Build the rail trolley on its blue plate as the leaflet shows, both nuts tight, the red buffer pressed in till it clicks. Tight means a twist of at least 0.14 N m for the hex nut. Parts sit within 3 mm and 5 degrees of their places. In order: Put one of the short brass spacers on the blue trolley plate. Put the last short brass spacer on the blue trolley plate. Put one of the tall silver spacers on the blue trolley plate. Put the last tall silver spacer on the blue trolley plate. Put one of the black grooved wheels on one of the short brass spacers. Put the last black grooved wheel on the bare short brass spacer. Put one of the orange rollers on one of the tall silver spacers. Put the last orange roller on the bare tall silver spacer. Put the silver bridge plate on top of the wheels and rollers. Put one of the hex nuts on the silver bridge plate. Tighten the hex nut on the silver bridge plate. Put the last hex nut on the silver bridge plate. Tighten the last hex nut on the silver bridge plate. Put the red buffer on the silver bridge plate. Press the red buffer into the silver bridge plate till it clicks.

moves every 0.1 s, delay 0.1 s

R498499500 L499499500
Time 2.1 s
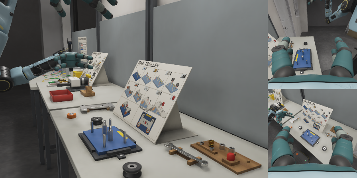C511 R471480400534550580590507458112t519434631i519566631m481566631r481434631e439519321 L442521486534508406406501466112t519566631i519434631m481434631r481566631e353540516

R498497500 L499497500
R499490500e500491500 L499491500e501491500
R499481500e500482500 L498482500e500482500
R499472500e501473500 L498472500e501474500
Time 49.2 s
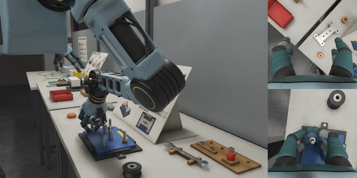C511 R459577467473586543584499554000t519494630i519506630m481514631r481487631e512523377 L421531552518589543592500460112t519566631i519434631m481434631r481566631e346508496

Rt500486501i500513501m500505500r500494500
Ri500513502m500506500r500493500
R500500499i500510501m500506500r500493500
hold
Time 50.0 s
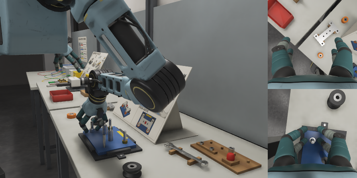C511 R459577467473586543584499554024t519480631i519520631m481521631r481478631e512523377 L421531552518589543592500460112t519566631i519434631m481434631r481566631e346508496

R501475499m500499500r500502500
R503465498m500498500
R511464495500503500500
R521468491500507500500
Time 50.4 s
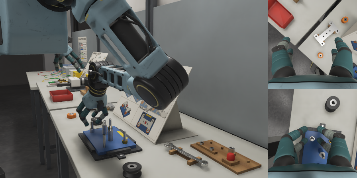C511 R460569466473586543584499554024t519480631i519520631m481521631r481479631e513522377 L421531552518589543592500460112t519566631i519434631m481434631r481566631e346508496

R537477484500511500500
R549483478500514500500e516483461
R559490473500516500500
R563494472500516500500
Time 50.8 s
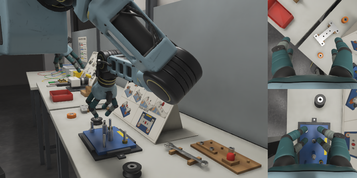C511 R472561461479586546590499543024t519480631i519520631m481520631r481479631e518517370 L421531552518589543592500460112t519566631i519434631m481434631r481566631e346508496

R565497472500517500500
R565499472500517500500
R565500472500517500500
R565501472500516500500
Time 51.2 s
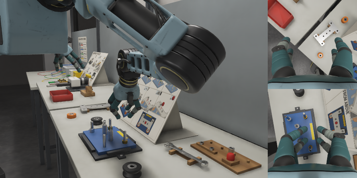C511 R494560452487586549597500525024t519480631i519520631m481520631r481479631e523508354 L421531552518589543592500460112t519566631i519434631m481434631r481566631e346508496

R565501472500516499500
R564501472500517499500
R565501474500517499500
R566503476500517500500
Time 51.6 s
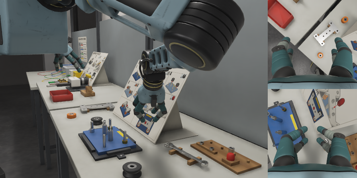C511 R515561443497586551600500506024t519480631i519520631m481520631r481479631e524497342 L421531552518588543592500460112t519566631i519434631m481434631r481566631e346508496

R567504478500517500500
R568504479500517500500
R569505481500517499500
R569505483500516499500
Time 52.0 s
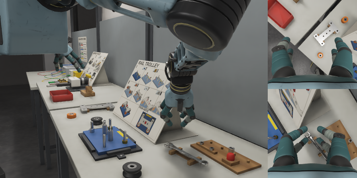C511 R538562436506586550599500487024t519480631i519520631m481520631r481479631e524490337 L421531552518588543592500460112t519566631i519434631m481434631r481566631e346508496

R567506486500516499500
R565507488500517499500
R564508490500517499500
R561510491500516499500
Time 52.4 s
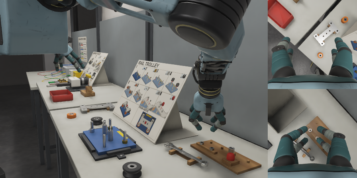C511 R563565430517586548594500467024t519480631i519520631m481520631r481479631e525490339 L421531552518588543592500460112t519566631i519434631m481434631r481566631e346508496

R550513493500513499500
R536516494500510499500
R521518496500507499500
R509518498
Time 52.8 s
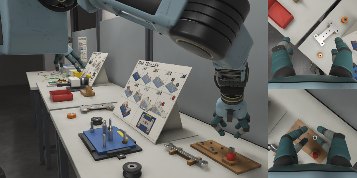C511 R577569428522586546590500456024t519480631i519520631m481520631r481479631e526493343 L421531552518588543592500460112t519566631i519434631m481434631r481566631e346508496

R502514500
hold
hold
hold
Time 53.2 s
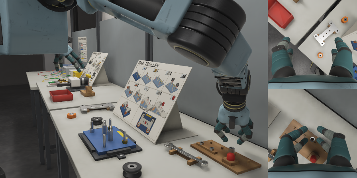C511 R578573428524586545589500454024t519480631i519520631m481520631r481479631e526496345 L421531552518588543592500460112t519566631i519434631m481434631r481566631e346508496

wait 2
R499499499
R499501499
R499505499
R499511499
R499516499
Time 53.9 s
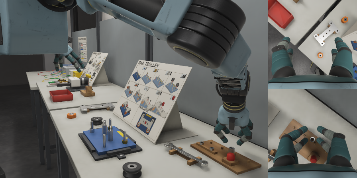C511 R578574428524586545589500454024t519480631i519520631m481520631r481479631e526497345 L421531552518588543592500460112t519566631i519434631m481434631r481566631e346508496

R499517499
R499515499
R499509499
hold
